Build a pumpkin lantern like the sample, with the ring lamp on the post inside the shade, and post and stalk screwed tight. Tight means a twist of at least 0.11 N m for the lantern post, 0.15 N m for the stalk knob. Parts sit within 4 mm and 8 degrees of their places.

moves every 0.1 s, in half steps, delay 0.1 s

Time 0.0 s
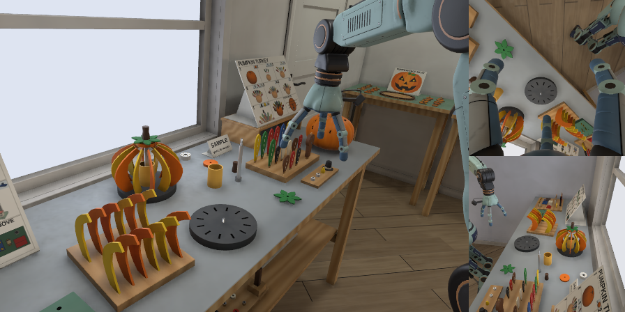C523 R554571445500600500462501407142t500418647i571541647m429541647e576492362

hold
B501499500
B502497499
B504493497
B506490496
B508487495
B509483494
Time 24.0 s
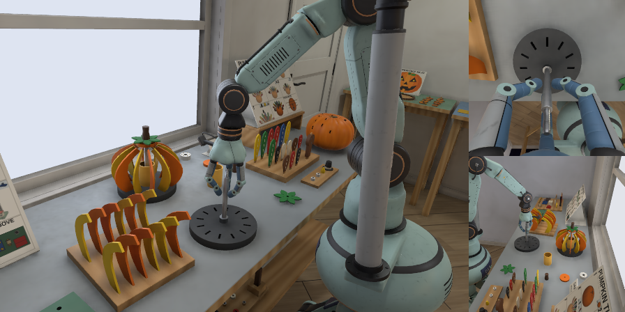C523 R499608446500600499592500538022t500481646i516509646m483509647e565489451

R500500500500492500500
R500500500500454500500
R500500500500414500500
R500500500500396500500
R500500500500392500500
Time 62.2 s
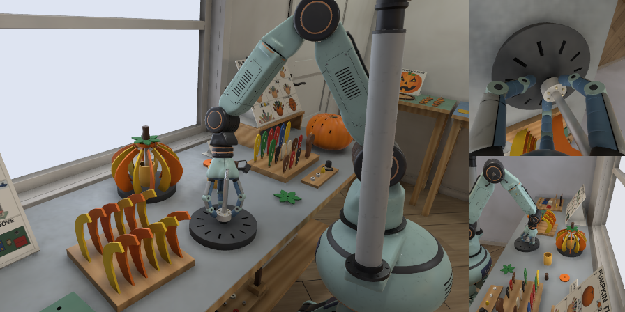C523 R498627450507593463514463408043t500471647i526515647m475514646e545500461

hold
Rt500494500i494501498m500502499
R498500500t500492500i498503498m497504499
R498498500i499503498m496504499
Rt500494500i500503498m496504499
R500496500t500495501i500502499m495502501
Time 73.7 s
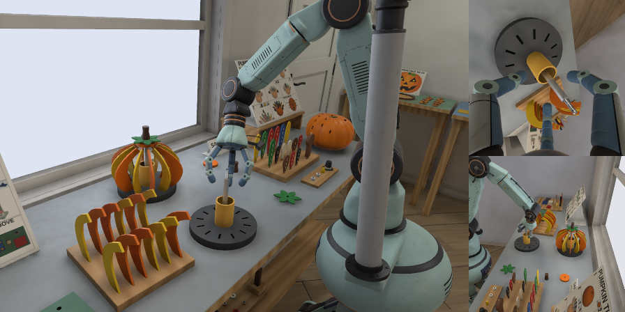C523 R500602453494584447490446416073t500455647i539523647m462523646e563491460

R497400496
R500424498
R500452502
R500474502
hold
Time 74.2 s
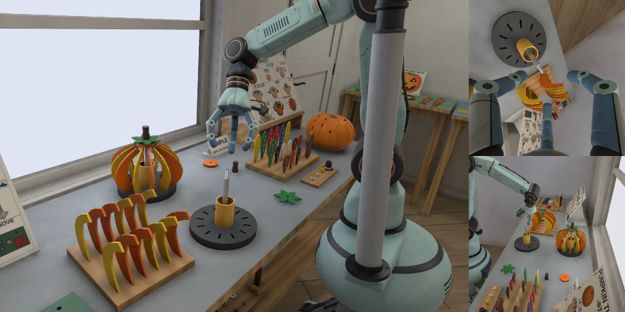C523 R500578453494585447490447416073t500455647i539523647m462523646e575487455

hold
hold
hold
B499502500
B499505500
B498509500
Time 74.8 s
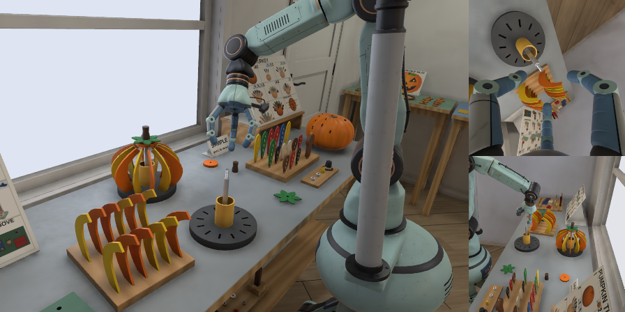C523 R500577452494584446490446416073t500455647i539523647m462523646e575487454

B498512500
R498500498 B497514500
B496517500
B495520500
B495523500
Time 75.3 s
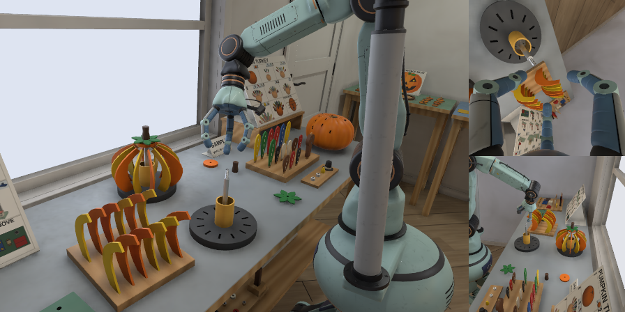C523 R497577445494584446490446416073t500455647i539523647m462523646e572487448

B495525500
B494527500
B493529500
B493531500
B493533500
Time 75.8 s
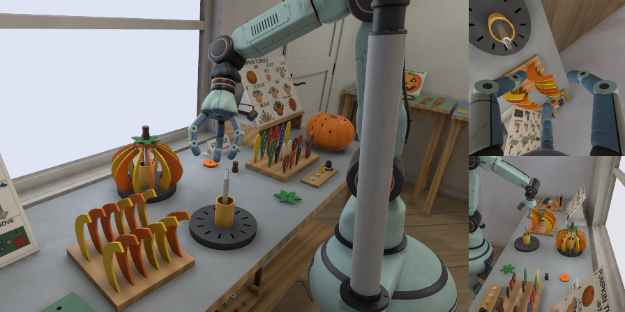C523 R490577432494584446490446416073t500455647i539523647m462523646e566487435

B493534500
B492536500
B492537500
B491538500
B491539500
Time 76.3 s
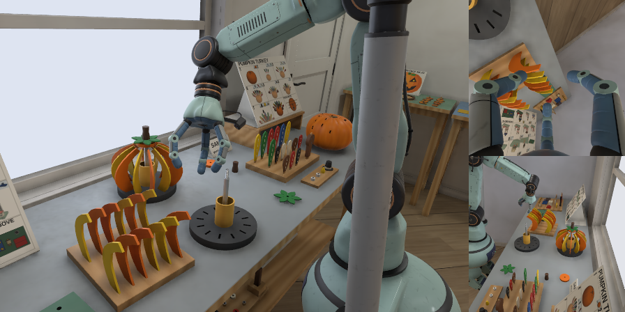C523 R482577413494584446490446416073t500455647i539523647m462523646e558487418

B491540500
B492540500
B492539500
B491539500
B491539500
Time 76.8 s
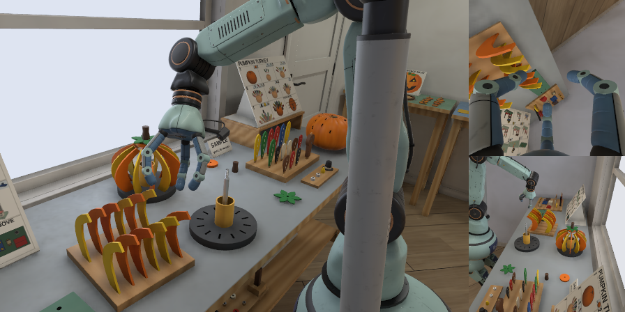C523 R473577393494584446490446416073t500455647i539523647m462523646e549487397

B492538500
B492537500
B492535499
B492534499
B493532500
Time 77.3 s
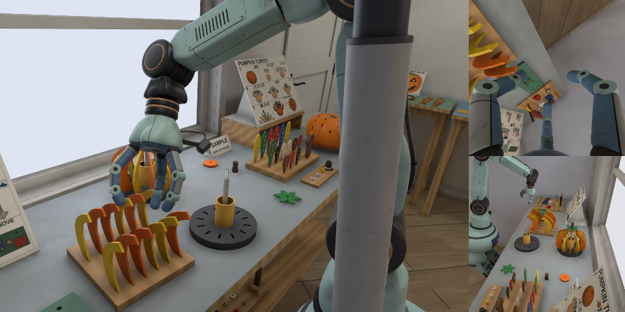C523 R464577374494584446490446416073t500455647i539523647m462523646e540487378

B493531500
B494529500
B494526500
B495524500
B495522500
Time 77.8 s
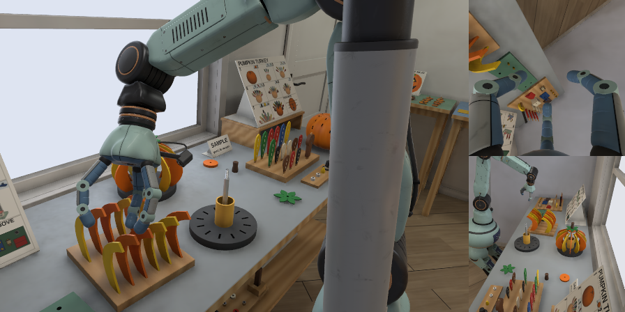C523 R457577359494584447490446416073t500455647i539523647m462523646e533487363

B496519500
B496516500
B497514500
B498511500
B498508500
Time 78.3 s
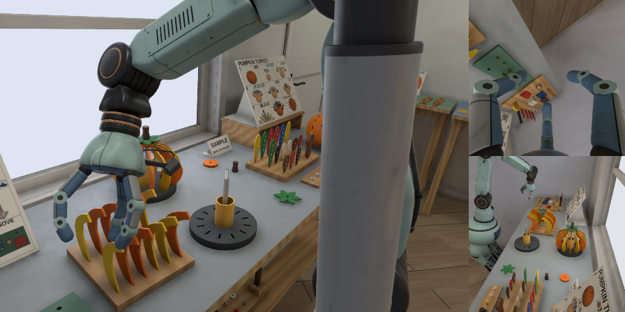C523 R453577351494584447490446416073t500455647i539523647m462523646e529487354

B499504500
hold
hold
hold
hold
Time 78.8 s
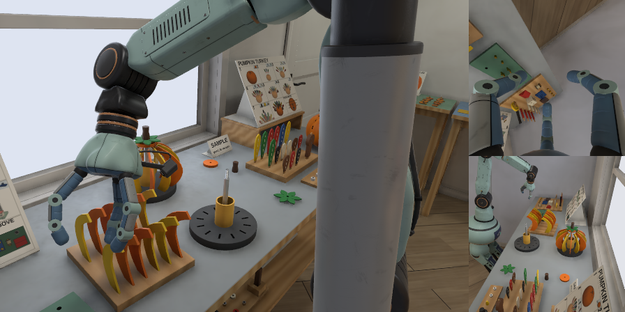C523 R453577350494584446490446416073t500455647i539523647m462523646e528487352

R500500500t500502500i499499500m501499500
R497504510500498500500t500512500i490494500m510493500
R493512521502496498500t500513500
R487520532504492497500t500513500i490494500m510494500
R482526543506486497500t500513500i489494500m510494500
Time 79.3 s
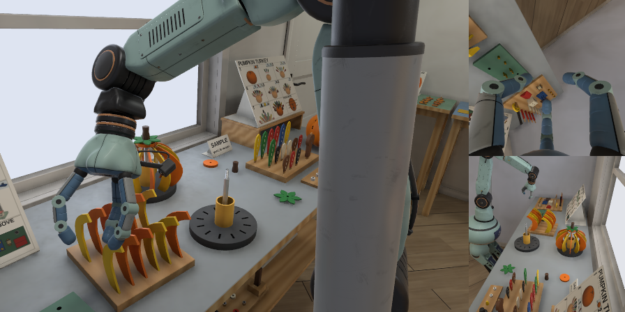C523 R452579353496585447491447416054t500466647i531518647m470518647e526487353

R479534554509480495500t500513500i489494500m510494500
R479540562513476492500t500506500i489494500m510494500
R479542564515472490500t500506500i495497500m505497500
R477542564517470489500i495497500m505497500
R477540562516470488500t500505498i496497498m504498498
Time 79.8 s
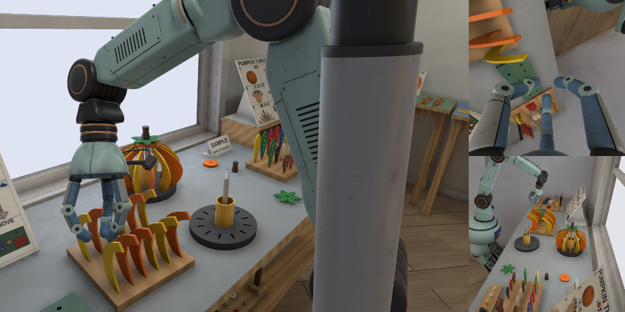C523 R447589369513589457507455411027t500480647i518511647m481511647e510494361

R478536560514472488500t500510496i489493495m511494495
R481532553511476490500t500500499i499499500m501500500
R486530544507482493500t500497501
R490524532505488495500m496502503
R497520519503492495500
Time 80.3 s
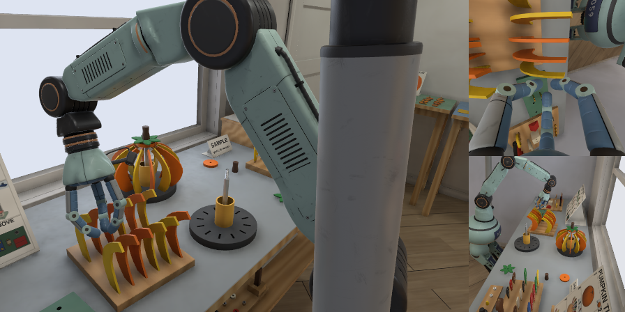C523 R442598383529591470523462410018t500483646i514508646m485509646e495504367

R501518506
R502514500
hold
hold
hold
R502516502500502500500
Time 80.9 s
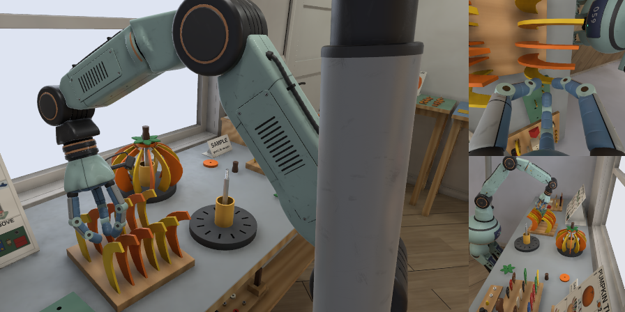C523 R442601385531590471525463410021t500481646i515509647m484509647e493506369

R507530503502504500500
R508534499
R507528495t500504500i496498500m505497500
R505514495
R502504498t500505500i495497500m505497500
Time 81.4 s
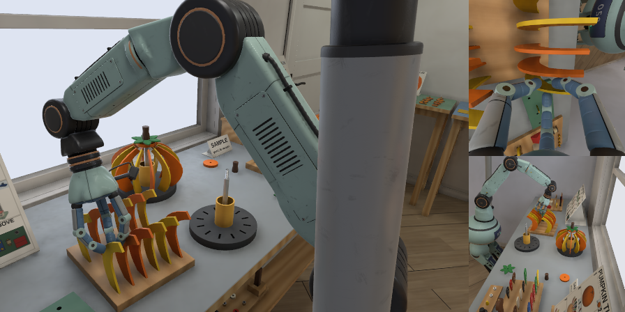C523 R444608385531591471523464410020t500482646i515509647m485509647e492507369

Rt500505500i495497500m505497500
Rt500504500i495497500m505497500
Rt500505500i495497499m501499499
Rt500501500i498499499m503498499
Rt500505497i492497495m510494494
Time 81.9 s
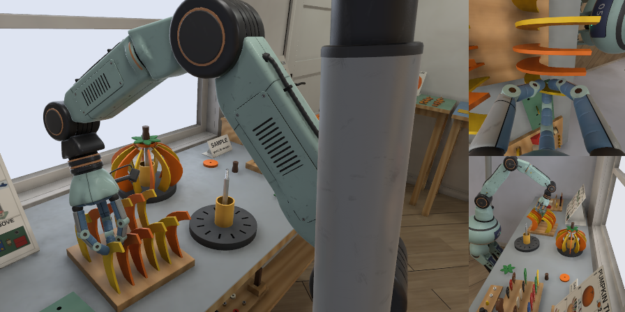C523 R444608385531591472523464410007t500488647i510505647m489506648e492507369

Rt500509494i487494491m517490489
Rt500513492i482492489m521488486
R500498500i484494491
R500484500t500511494i485496492
R500472498m519488487
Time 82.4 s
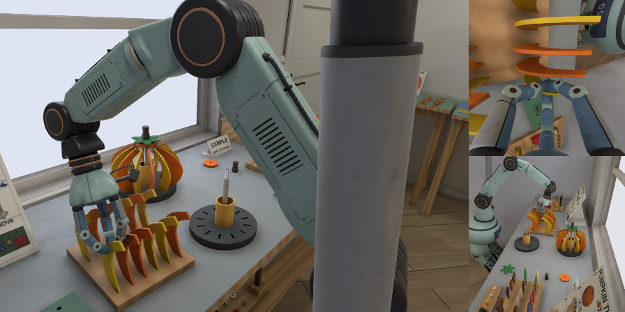C523 R444608384531591472523464410002t500491645i506501645m491505647e492507369

R502472486502506500500i486497492
R508476469503514495500
R520472441509528491500
R531464421516546488500
R550454426522564485500i485498492
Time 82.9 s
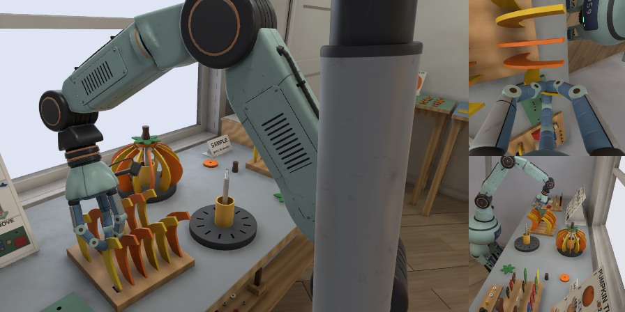C523 R446601377531591471511467406002t500491645i506501645m491505647e497502365

R565448446526578484500
R574448483526584486500
R581448516525586488500
R584450548523584491500i485499493m519487487
R583452571523582493500
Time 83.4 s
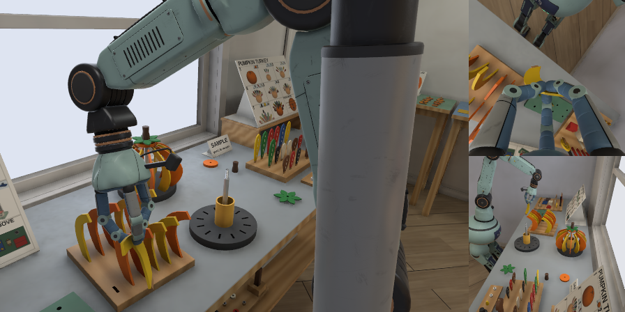C523 R463588368522594474443490418002t500491645i506502645m490505647e521489354

R579458584520576497500
R574464590518570499500
R571466599516568500500
R570470603514564502500i485500492m519486486
R568474605513562504500
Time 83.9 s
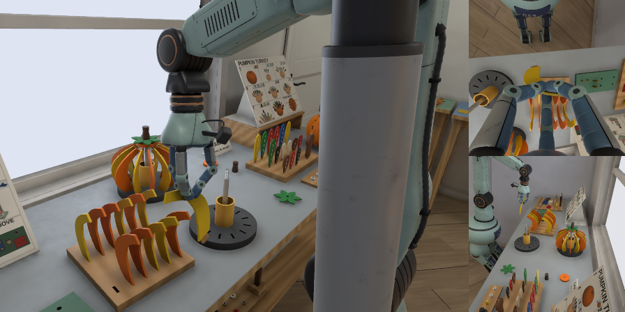C523 R483577390506598480403501474002t500491645i506502645m490505647e538485346

R564478606513562504500
R562480608513562506500
R563484610514562510500t499510495i485501493
R564490608512566512500
R564498604512570514500t500510494i485493490m520489487
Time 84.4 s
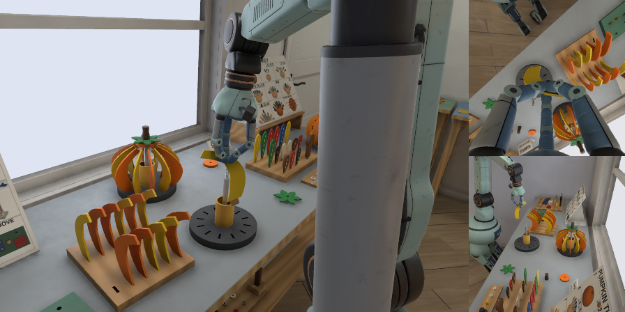C523 R500571419490599491406493532001t500491645i506502645m490505647e536485346

R560510594513574518500
R551524573515572522500
R537542535515566522500
R524560499515558520500
R510580470514546516500
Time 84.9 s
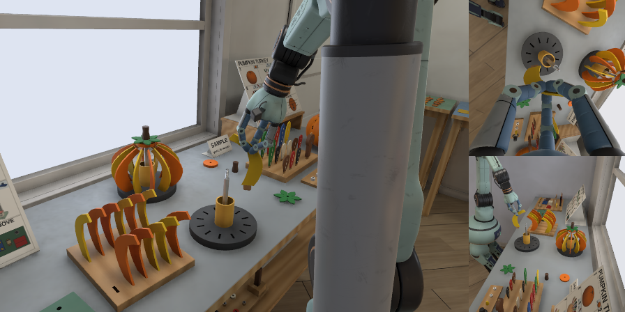C523 R514576440473595514447473580002t500491645i506501645m490505647e535485350

R499594454514534512500
R496590460509520507500
R498578474505510503500
R500556488
R501536496t500511494i485495490
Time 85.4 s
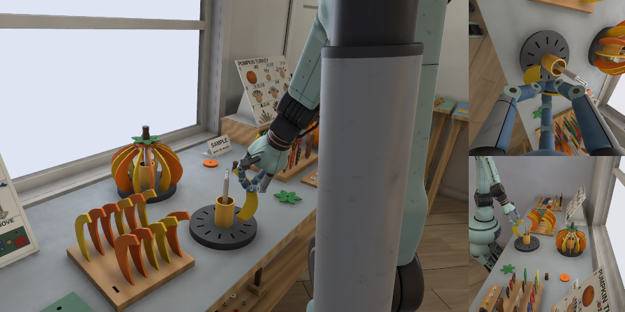C523 R514598432469590531474461588002t500491645i506501645m490505647e535485346

R502518498
R500504500
hold
hold
Ri485496491m519488488
R503502504
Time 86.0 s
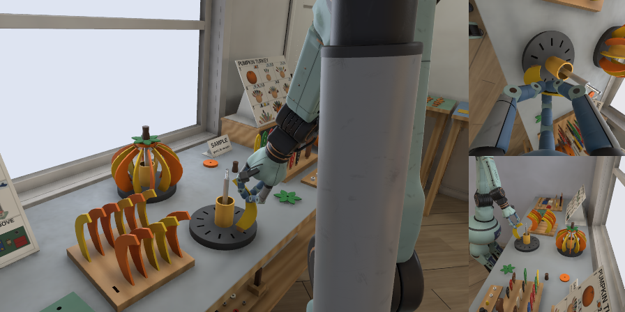C523 R514603431469590531474461588001t500491645i506501644m490505647e534485350

R507502507
R507502509
R507504509502502498500
R505504505
R502504502
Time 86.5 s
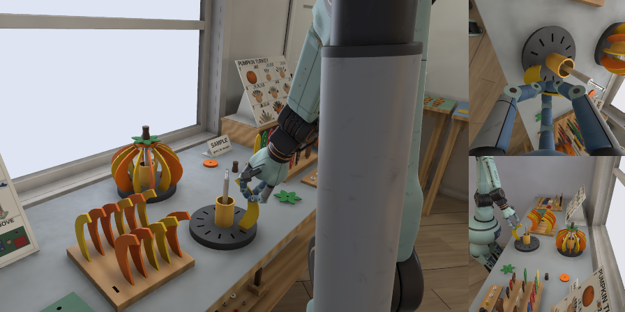C523 R516604433470590532475461588001t500491645i506501644m490505647e534486351

R500504500
R500504500i484496491m518487487
R500504500
R500504500
R498506498
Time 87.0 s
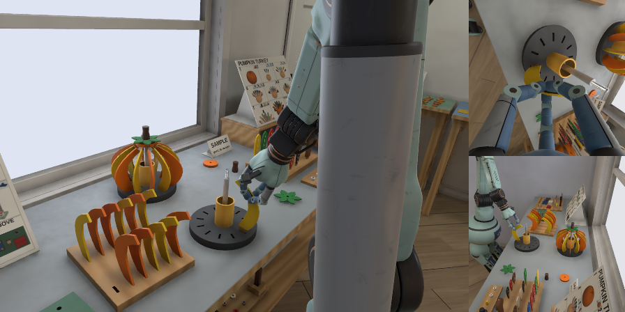C523 R516605433470590532475461588001t500491645i506501645m490505647e534486352

R498508498500500498500
R498510498501500496500
R498512500
R498512500
R500508498
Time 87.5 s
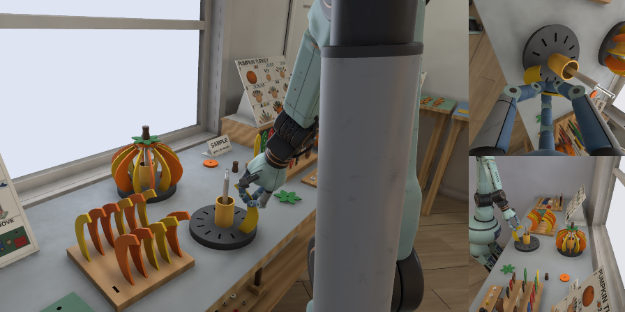C523 R515607433472590532474460588001t500491645i506501645m490505647e534486354

R500504498
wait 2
Rt500505497i492499496m510493494
Rt500501500i499500500m501500500
Rt500498500i502501500m498501500
Rt500496500i504502500m497502500
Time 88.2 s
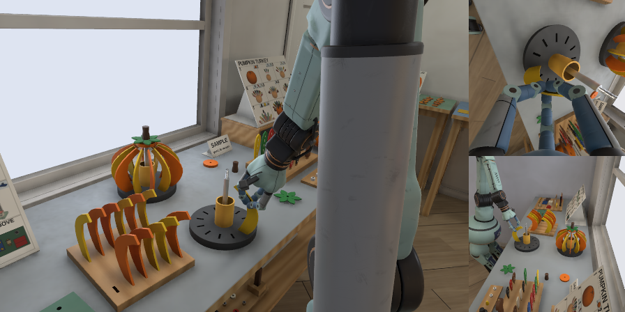C523 R515608433472590532474460588003t500491645i507501645m490505647e534486355

Rt500495500i506504500m495503499
Rt500495501i506506501m495503499
Rt500496501m497502499
Rt500497501i503504501m499501500
R502490498i502502501m501500500
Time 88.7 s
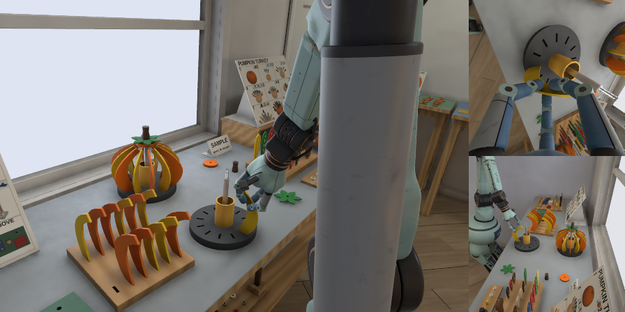C523 R515608433472590532474460588016t500485646i513507646m484509647e534486355

R507472491
R504460483499490496500t500498501i502501501m499500500
R493460477497474490500t500499500m499500500
R471468470493454483500t500499500
R444474462492434475500
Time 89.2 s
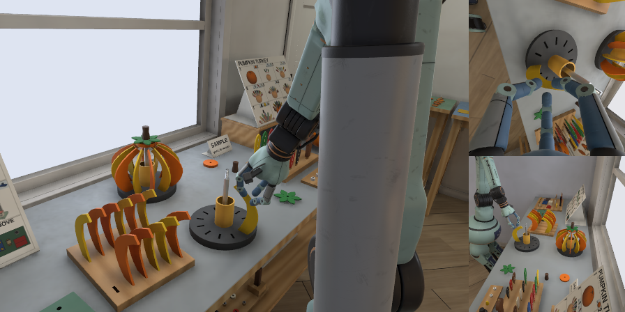C523 R515601429472592529465462586020t500482647i515509647m484509647e535485347

R425478456494420473500
R416482454494414475500
R414484454493414477500
R412486454491412479500
R412488454491412483500
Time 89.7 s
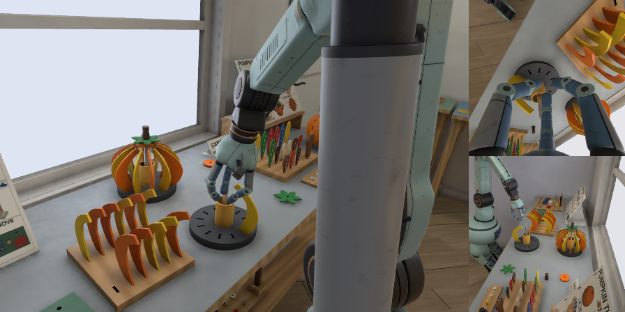C523 R496595417483598507410482539021t500482647i516509647m484509647e536485346

R413490456490412487500
R415492456489412492500
R417494458489412494500
R424496463487412494500
R426500464485412496500
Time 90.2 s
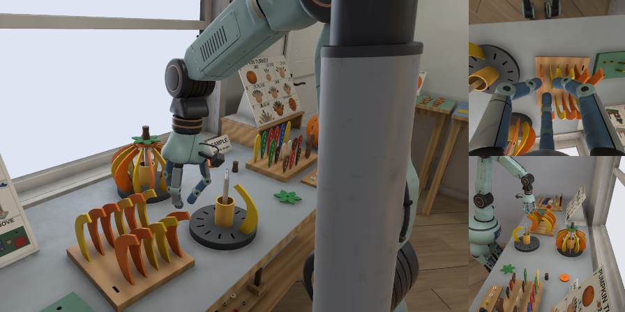C523 R474592405498600491408495460021t500482647i516509647m484509647e528487355

R429502468484412498500
R435504471484414500500
R439510472482414503500
R446514476480414503500
R455516482480418505500
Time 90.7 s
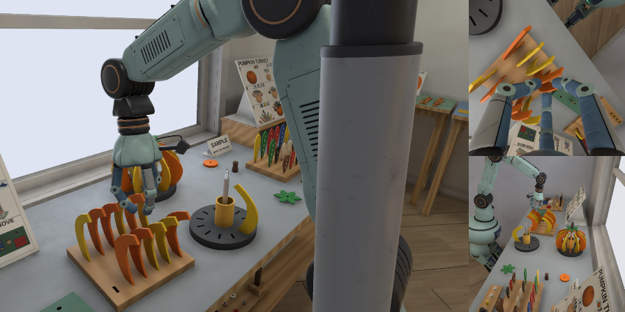C523 R456593396513597481467487407021t500482647i516509647m484509647e512494363

R464520487483426507500
R478524491486444504500
R491524493492468503500
R497518496498488502500
R502508498
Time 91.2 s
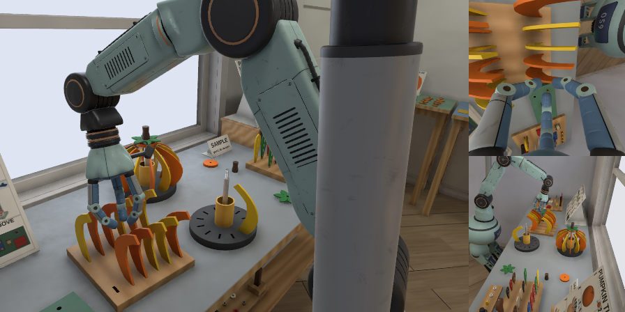C523 R448598392523595479524473407021t500482647i516509647m484509647e501500367

R502502500500500500500
R500500500
hold
R502508498
R505522495498500502500
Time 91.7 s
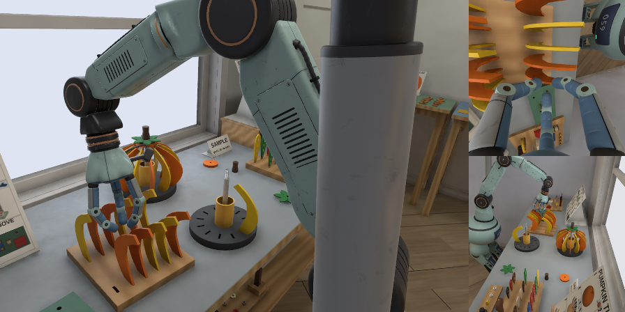C523 R448600392523595479526473407021t500482647i516509647m484509647e501500367

R507532493
R507532493
R505522495t500505500i495497500m505498500
R504510497
Rt500505500i495497500m505498500
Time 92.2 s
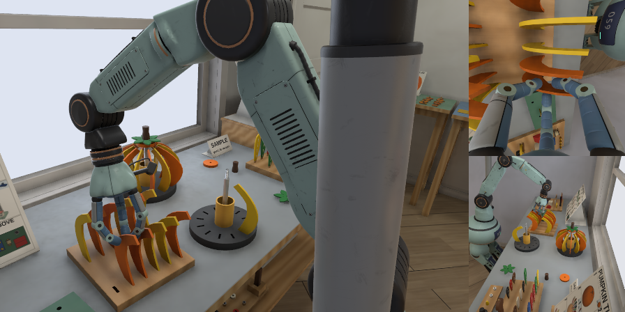C523 R450607390522595478526473407017t500484647i514508647m485508647e500501368

R500500500t500505500i495497500m505497500
Rt500505500i495497500m505497500
Rt500505500i494497500m501499500
Rt500499500i494497499
Rt500504498i494497497m507495496
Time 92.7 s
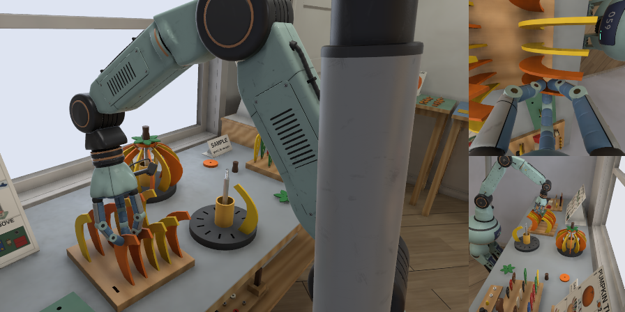C523 R450607390522595478526473407006t500490647i508504648m489507648e500501368

Rt500508495i489495492m515491491
Rt500514492i483491487m520489487
R500492500m520489487
R500476500
R501464496500504500500i484493489
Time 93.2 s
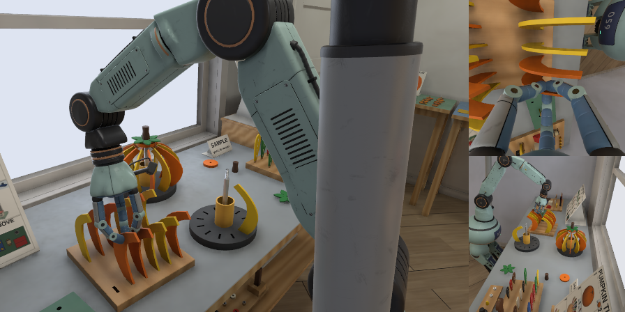C523 R450605390522595478526473407001t500492645i506501646m490506647e500501368

R502456486502514498500t500512493
R504442471503530495500
R508424456505550493500i484494490
R517416449507568491500m519488488
R524422454508578487500
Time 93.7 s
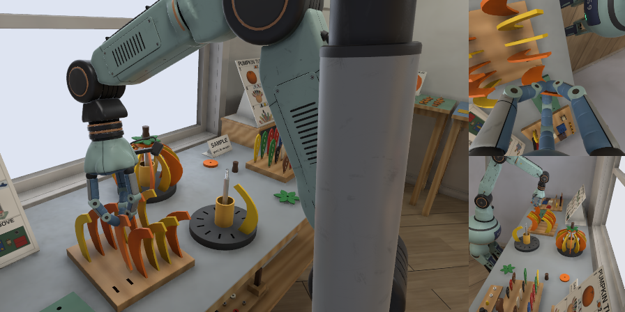C523 R451589383518595476497476403001t500492645i506501645m490506647e508495362

R527434464510582484500
R530448473512584482500
R536460483514584482500
R539472492514582484500
R541482502516582484500
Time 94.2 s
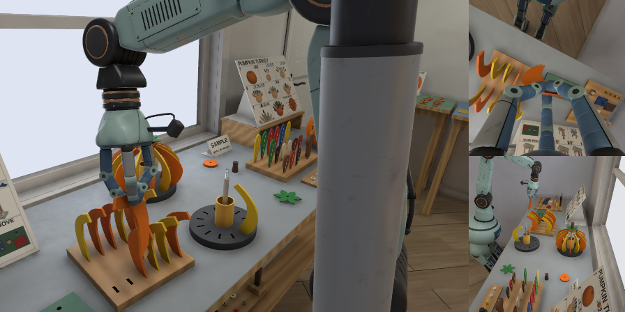C523 R459574375512596476427492433001t500492645i506501646m490506647e524488354

R542492510516582484500
R545502516518582485500
R550510521518582485500i484495490
R551516529518582487500
R552522537521582491500
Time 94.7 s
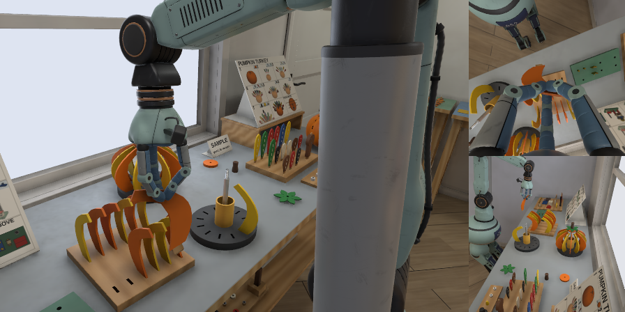C523 R472574379508598484401509505001t500492645i506502646m490506647e536485348

R553528545523582493500m519487487
R556534550523582495500
R559540556524582497500
R558544562526580500500i485495491
R559546572529580504500
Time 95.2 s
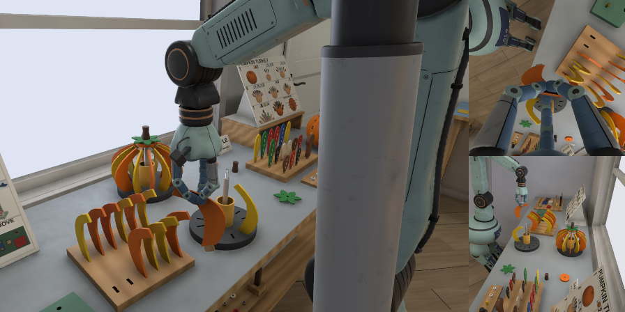C523 R487584393506600499434504575001t500492645i506502645m490505647e543484342

R560546578527578508500
R560546582528574512500
R557542589529570516500
R549532586527560518500
R537516573523546517500
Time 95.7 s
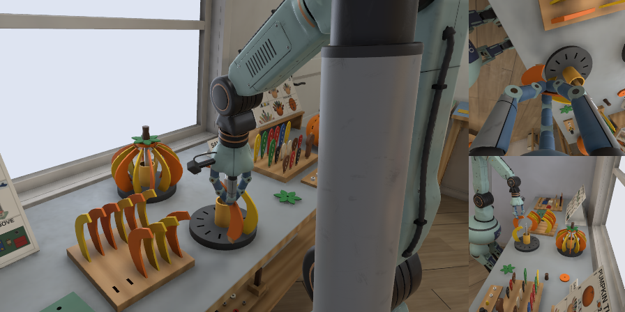C523 R503596416501598521499479598001t500492645i506502646m490505647e540484342

R522508555516530516500
R507506535512514512500
R500512516507504507500
R499520506
R500520502t500513493i485496492
